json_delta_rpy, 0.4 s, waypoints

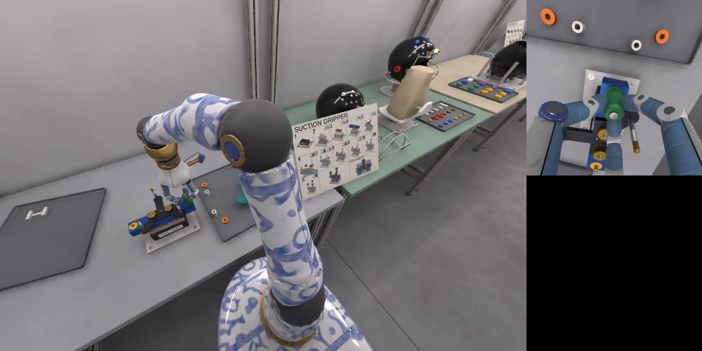R 478 138 138, 0 0 -100, -95 31 0, 18, tips 0 -18 146, 15 9 146, -15 8 146. Base. Head -30 47. Camera 9 111 657, 59 -34 -73, -50 -87 0

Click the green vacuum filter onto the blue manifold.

{"arm": {"position": {"x": 1.0, "y": 1.7, "z": -8.0}, "grip": 0.00, "thumb": {"thumb_x": 0.0, "thumb_y": 9.4, "thumb_z": -4.7}, "index": {"index_x": -12.6, "index_y": -6.3, "index_z": -6.1}, "middle": {"middle_x": 12.2, "middle_y": -6.9, "middle_z": -6.8}}, "base": {"forward": 0.0, "left": 0.3, "turn_left": 0.0}}
